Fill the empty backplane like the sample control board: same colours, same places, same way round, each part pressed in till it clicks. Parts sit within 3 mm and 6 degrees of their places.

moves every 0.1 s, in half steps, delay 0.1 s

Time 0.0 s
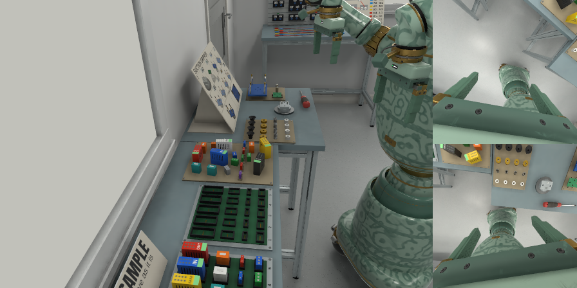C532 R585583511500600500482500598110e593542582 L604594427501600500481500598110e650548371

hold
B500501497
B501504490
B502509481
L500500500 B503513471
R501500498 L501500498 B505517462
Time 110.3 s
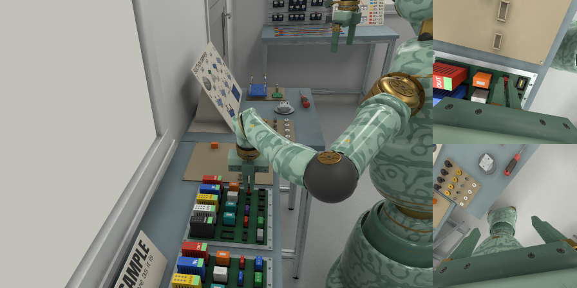C532 R608583537500600500570500571110e671542572 L515653427501600500599499486006e547591362

hold
hold
L503496499
L503480499
L500464504499502502500
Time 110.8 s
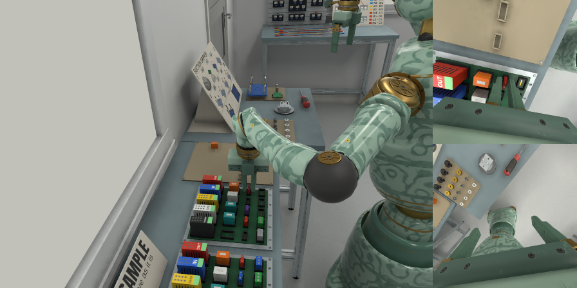C532 R608583537500600500570500571110e671542572 L515652427501600500599499486014e547591361

L493454528500506500500
L487454556500512500519
L481468580500512500500
L478484596500514500500
L476498600500514500500
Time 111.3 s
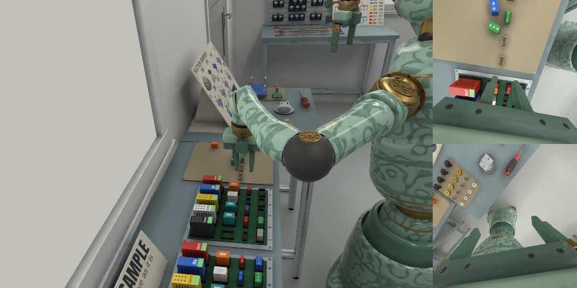C532 R608583537500600500570500571110e671542572 L512642441501600500598499478033e538585370

L477506598502514501500e446458592
L480516584502514501500
L484524566502512501500
L491532540502512501500
L495530518502512501500
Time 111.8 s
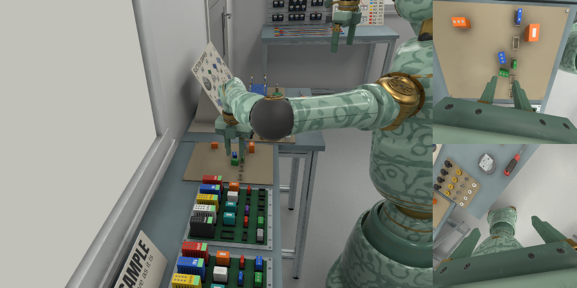C532 R608583537500600500570500571110e671542572 L507647463501600499594499466033e525576393

L497518505502508501500
hold
hold
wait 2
L501508498
L503516499
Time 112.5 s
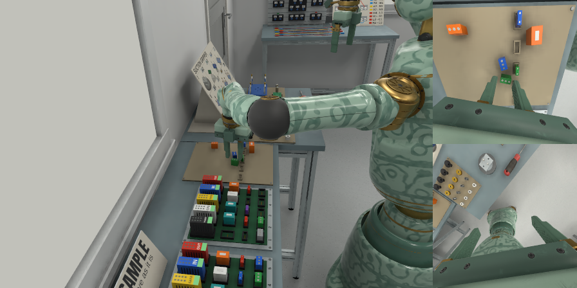C532 R608583537500600500570500571110e671542572 L506650465501600500592499461033e523578396

L502518501
L500514500
L501510498
L501506498500500500467
hold
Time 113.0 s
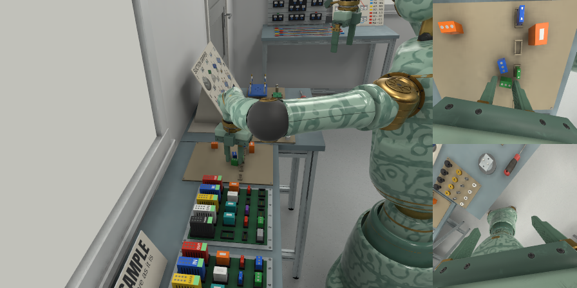C532 R608583537500600500570500571110e671542572 L506654464501600500592499461033e523579397

hold
hold
L502496501
L502480501502496501500
L502462496502488501500
L507460477500470500500
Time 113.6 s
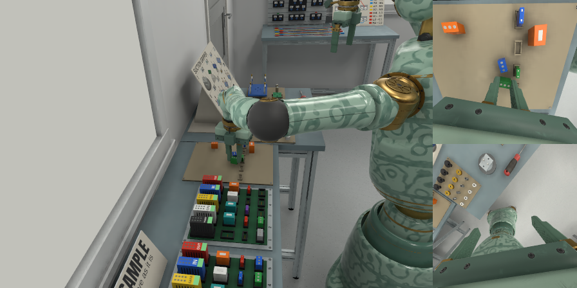C532 R608583537500600500570500571110e671542572 L506652465500600501593500464023e523579396

L516468456498452499500
L521478441498442499500
L524488431500440500500
L527494426500440500500
L527496426499442497500
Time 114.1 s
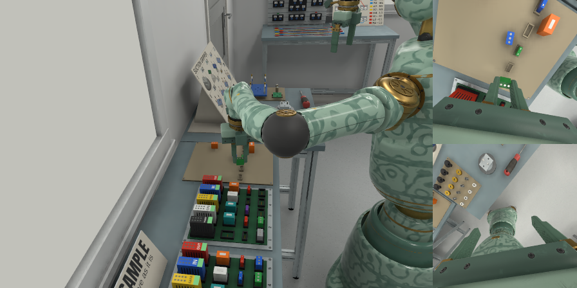C532 R608583537500600500570500571110e671542572 L511645450499600501599500511023e529580382

L528498424499442497500
L527500426498442499500
L526502423498440499500e560544441
L525504425498440499500e563550447
L524506431498440499500e563544451
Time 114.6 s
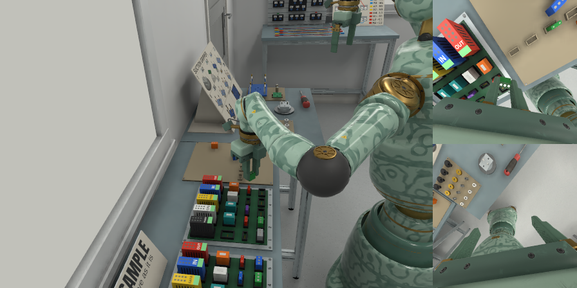C532 R608583537500600500570500571110e671542572 L518645430500600501578500562023e544590364

L522508439498440499500
L517512448498440499500
L514514460498442499500
L510516471500442500500e531510484
L507516481500448500500e522510489
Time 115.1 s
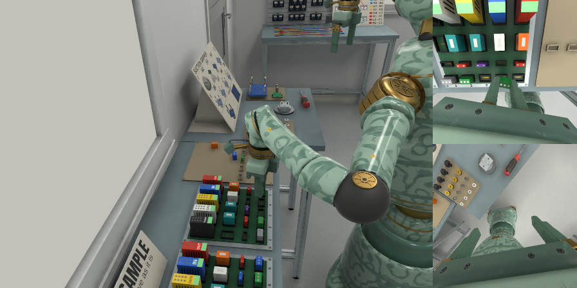C532 R608583537500600500570500571110e671542572 L523648416500600500533500594023e558597354

L503510490500470500500
L501502498500490500500
hold
hold
hold
L500506500
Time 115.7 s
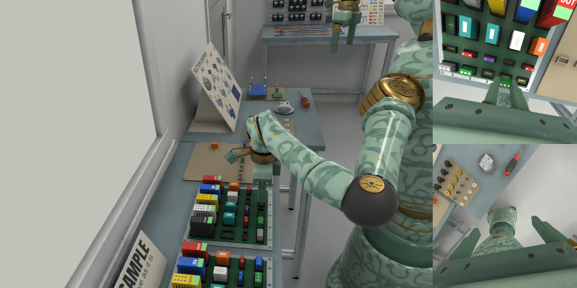C532 R608583537500600500570500571110e671542572 L523649415500600500514500599023e561598353

L502512501
L502512501500504500500
L502510501500508500500
L500506500500496500500
L500504500500486500500
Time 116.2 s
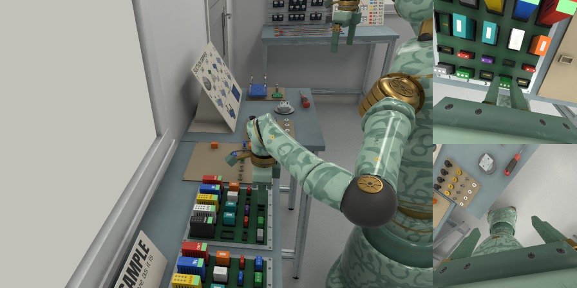C532 R608583537500600500570500571110e671542572 L523652415500600500517500599023e561598353

L500502500500492500500
L500502500500504500500
L500514500
L501522498e504512500
L501520498
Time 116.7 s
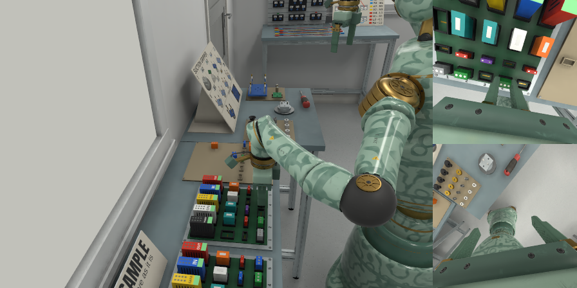C532 R608583537500600500570500571110e671542572 L523653415500600500514500599023e561598353

hold
hold
hold
L501508498
L500498500500500500500
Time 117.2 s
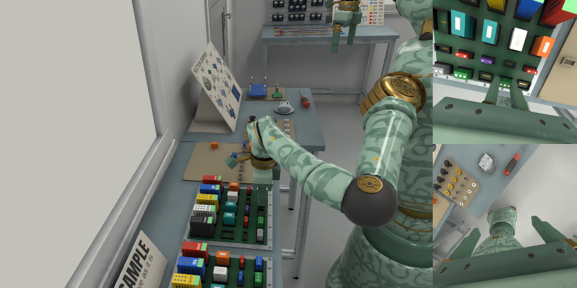C532 R609583537500600500570500571110e671542572 L523653415499600500514500599023e561599353

L500496500
hold
hold
hold
L500496500500500500510
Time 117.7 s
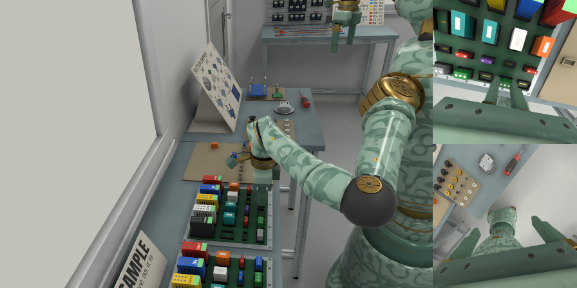C532 R608583537500600500570500571110e671542572 L523653415500600500514500599023e561598353

L500496500500500500508
hold
hold
L501496498
L501478503
L501462512
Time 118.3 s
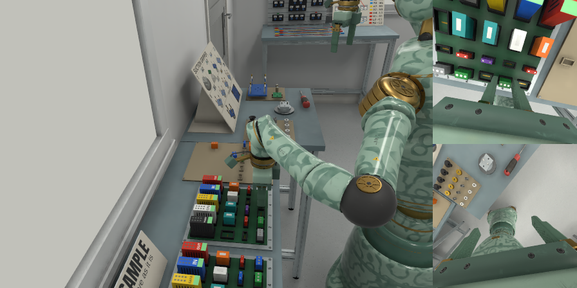C532 R608583537500600500570500571110e671542572 L523653415500600500514500599031e561598353

L497466546
L492478586e419466548
L490488607
L491492614
L492496617
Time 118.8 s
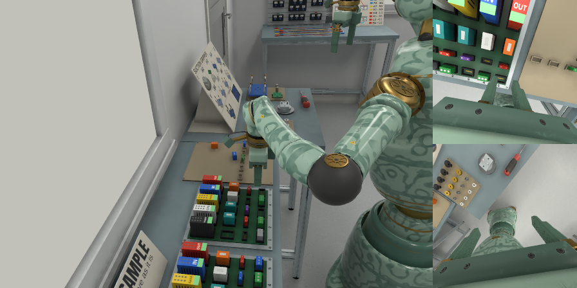C532 R608583537500600500570500571110e671542572 L522646431500600499514501599031e545590362

L492498617
L490500616
L489500618
L490500616
L491500614e471472613
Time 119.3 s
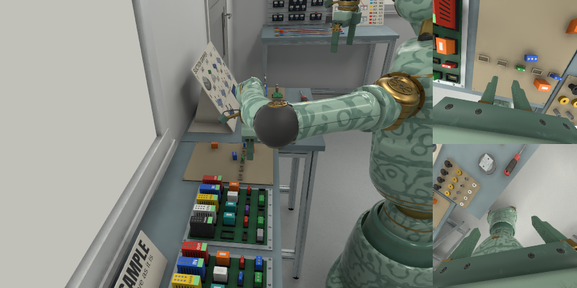C532 R608583537500600500570500571110e671542572 L519646463500600499514501599031e525577392

L491502601
L491502588502502501500
L494506564
L496508543
L498506521
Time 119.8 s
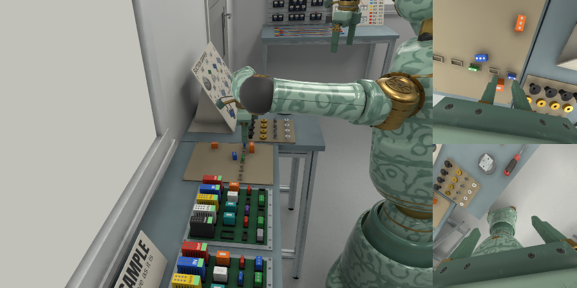C532 R608583537500600500570500571110e671542572 L517647489500600498515501599031e520573419

hold
L498498499
hold
L500498500
hold
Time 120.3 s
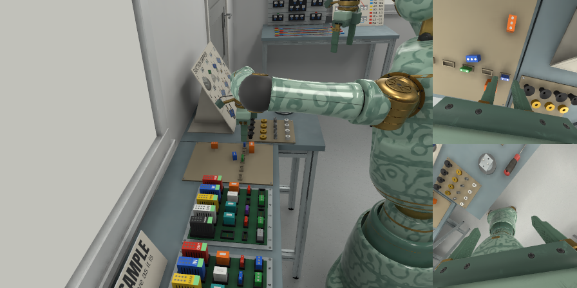C532 R608583537500600500570500571110e671542572 L517648492500600499515501599031e520574421

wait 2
L501514498
L501528498
L502530501
L502522501
L501514498
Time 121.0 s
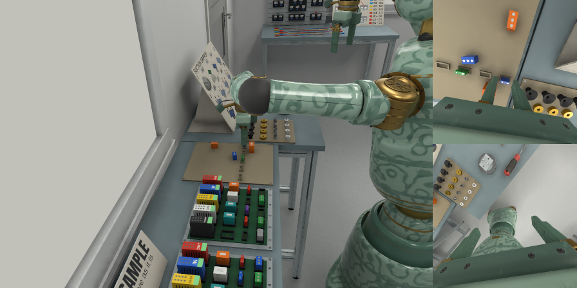C532 R608583537500600500570500571110e671542572 L517652492500600499514501599031e520576422

L501508498502500501469
hold
hold
hold
L500494500
L500476500
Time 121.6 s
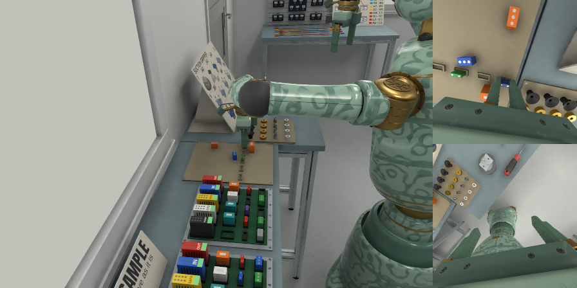C532 R608583537500600500570500571110e671542572 L517655492500600500514500599019e519577422

L502456496
L501438485
L499430466
L497448431
L497476400
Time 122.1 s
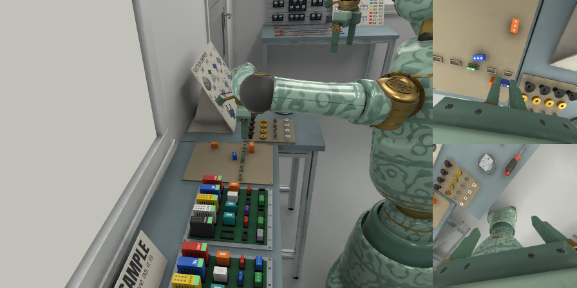C532 R608583537500600500570500571110e671542572 L517642488499600501514500599019e520572416

L497492384
L496498381
L496500381
L497500382
L497502382
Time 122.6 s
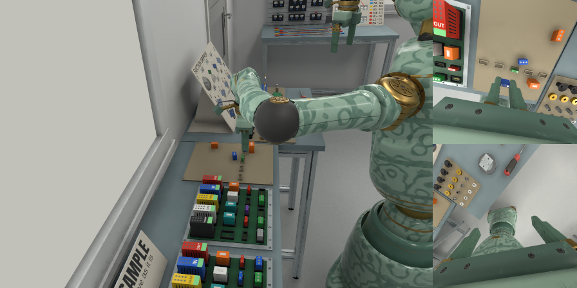C532 R608583537500600500570500571110e671542572 L515638459499600501515499599019e527577386

L496504381
L497510384
L497518388e573554432
L497528404e568554447
L498538425
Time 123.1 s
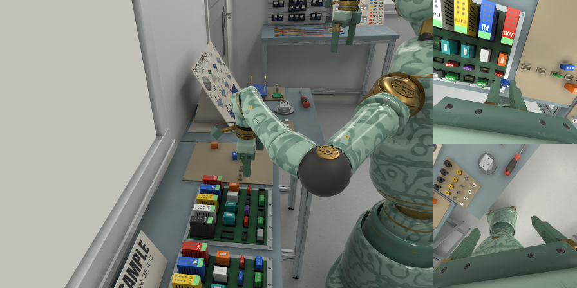C532 R608583537500600500570500571110e671542572 L514640428500600501515499599019e546591362

L500540453
L499536475
L500520491
hold
hold
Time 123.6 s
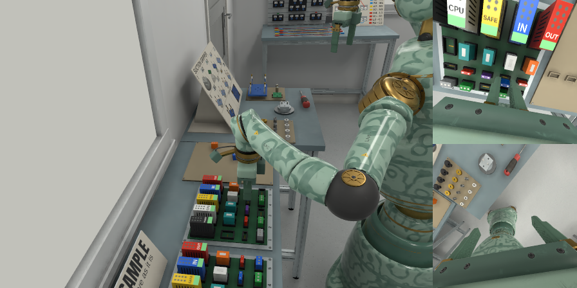C532 R608583537500600500570500571110e671542572 L514649416500600500515500599019e555597356

L500500500
hold
hold
hold
L500504500
L500512500
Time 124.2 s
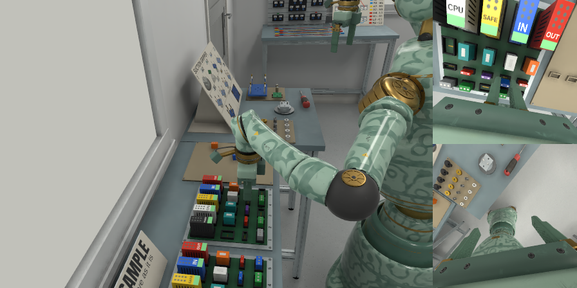C532 R608583537500600500570500571110e671542572 L514649416500600500515500599019e555597356

L500514500500506500500
L501510498500508500500
L501506498500496500500
L500506500500484500500
L500504500500490500500
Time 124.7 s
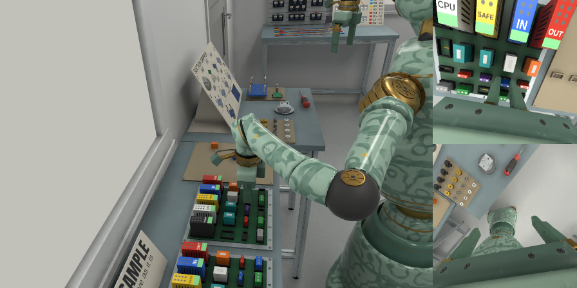C532 R608583537500600500570500571110e671542572 L514652416500600500516500599019e555597356

L501506498500504500500
L501514498e502508501
L501520498e502510501
L501520498
hold
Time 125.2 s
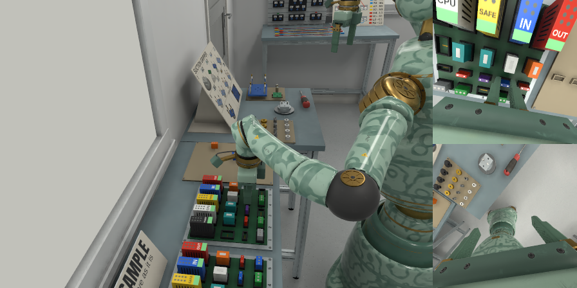C532 R609583537500600500570500571110e671542572 L514654416500600500514500599019e555598356

hold
hold
L501504498
L500498500500500500500
L500496500
hold
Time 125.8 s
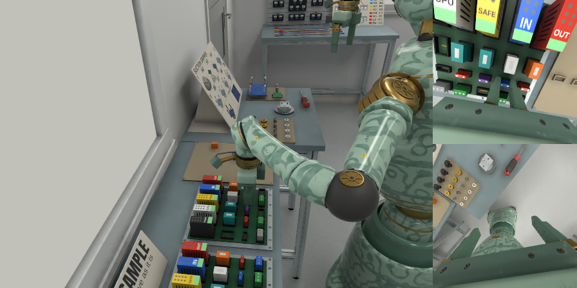C532 R608583537500600500570500571110e671542572 L514654416500600500514500599019e555598356

hold
L500496500500500500510
hold
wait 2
L501496498
L501476498
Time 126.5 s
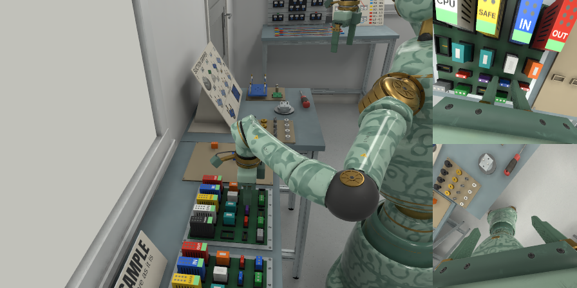C532 R608583537500600500570500571110e671542572 L514653416500600500514500599029e555598356

L502458505
L501460541
L500476579
L498490605
L498496618
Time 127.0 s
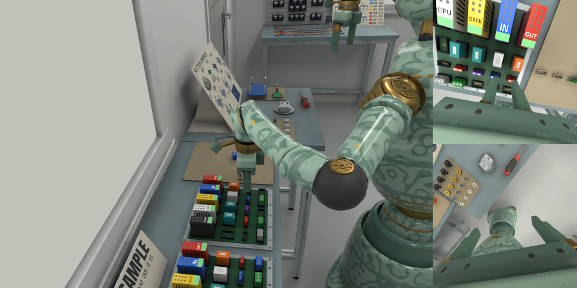C532 R608583537500600500570500571110e671542572 L514646425500600500514500599029e548592361

L500498623
L500500623e427444608
L501502613e444452606
L500502597e461464590
L501506572e473480574
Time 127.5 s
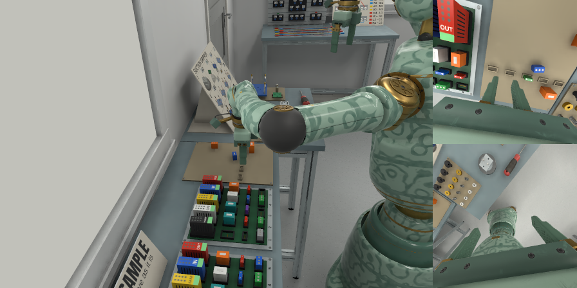C532 R608583537500600500570500571110e671542572 L513646457500600499514501599029e527577387

L500508549e485488546
L499506524
hold
hold
hold
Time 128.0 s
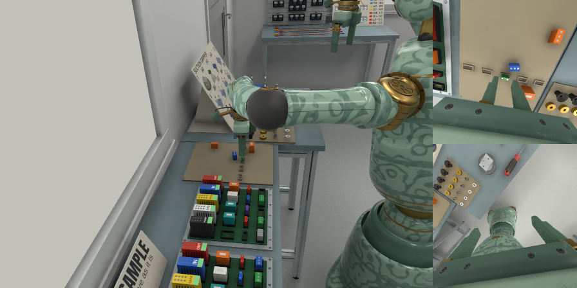C532 R608583537500600500570500571110e671542572 L514647469500600500514500599029e523574399

hold
L500514500
L500528500
L501530498
L501524498
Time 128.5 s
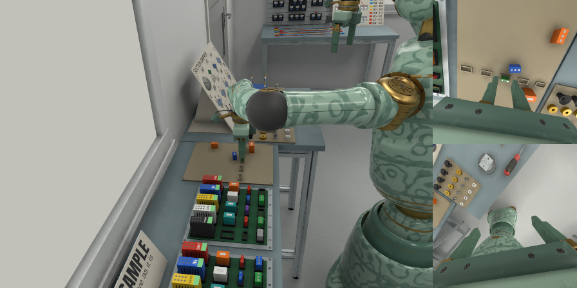C532 R608583537500600500570500571110e671542572 L513651469500600500514500599029e523575399

L502514501
L502506501500500500471
L501502498
hold
hold
